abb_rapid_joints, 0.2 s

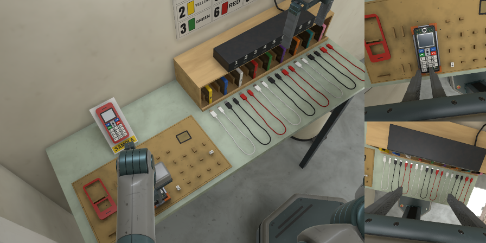R joints 115 29 -86 106 -65 98 -100, 514 -93 275, 0 0 -100, 0 -100 0, 128. L joints 96 84 -98 116 -90 89 27, 454 513 43, 0 0 -100, -9 -100 0, 22. Torso joints 656. Base. Camera 155 559 904, 46 -27 -85, -60 -80 -7
T_ROB_R: MoveAbsJ [114.8,28.7,-86.3,106.3,-64.6,98.3,-99.7], vmax, fine, tool0;
T_ROB_R: g_MoveTo 128.0;
T_ROB_L: MoveAbsJ [96.5,83.9,-97.6,116.0,-90.0,88.6,27.1], vmax, fine, tool0;
T_ROB_L: g_MoveTo 22.4;
Set_torso [656.2];
Set_base [0.0,0.0,0.0];

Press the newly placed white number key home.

T_ROB_L: MoveAbsJ [98.1,83.1,-98.7,117.3,-89.5,88.9,29.1], vmax, fine, tool0;
Set_base [-0.1,0.0,0.0];
